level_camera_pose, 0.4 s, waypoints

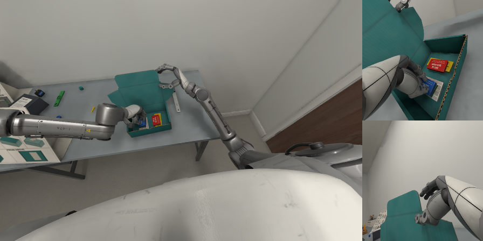R -107 411 509, -98 20 3, -11 -67 73, 52, tips 13 17 134, 25 85 136, 6 85 136, -11 86 131. L -230 599 373, 0 100 0, -37 0 -93, 10, tips 16 -38 135, 25 -65 136, 6 -65 135, -11 -65 131. Base. Head -13 58. Camera 650, 0 85 53, 100 0 0
R473603377402520503489433573052t500500500i500500500m500500500r500500500 L443650343500600500463500407010t500500500i500500500m500500500r500500500 B500500500 E500500

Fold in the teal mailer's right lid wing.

R469603376401515503490423563048t500501500i500497500m500498500r500498500 L443652343500600500463500407015t499505500i500499500m501500500
